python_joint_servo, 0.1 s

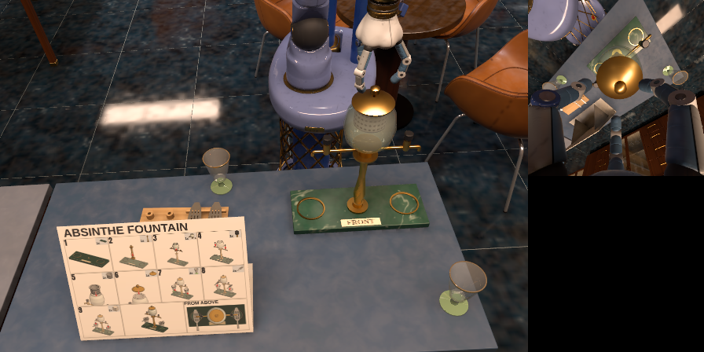R joints -16 6 11 87 -1 87 -4, 415 175 469, 0 1 -100, 86 51 1, 75, tips 0 -47 147, 39 23 147, -39 22 147. Torso joints 588. Base. Camera 1267 114 1065, -66 -15 -74, -17 98 -5
arm.servo_j([-0.276, 0.099, 0.195, 1.522, -0.014, 1.517, -0.062])
arm.gripper.move(0.075)
arm.move_thumb(0.000, -0.047, 0.147)
arm.move_index(0.039, 0.023, 0.147)
arm.move_middle(-0.039, 0.022, 0.147)
torso.move(0.588)
base.move(0.000, 0.000, 0.000)

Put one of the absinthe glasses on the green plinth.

arm.servo_j([-0.237, 0.073, 0.170, 1.537, 0.005, 1.519, -0.148])
arm.gripper.move(0.107)
arm.move_thumb(0.000, -0.062, 0.147)
arm.move_index(0.054, 0.032, 0.147)
arm.move_middle(-0.054, 0.031, 0.147)
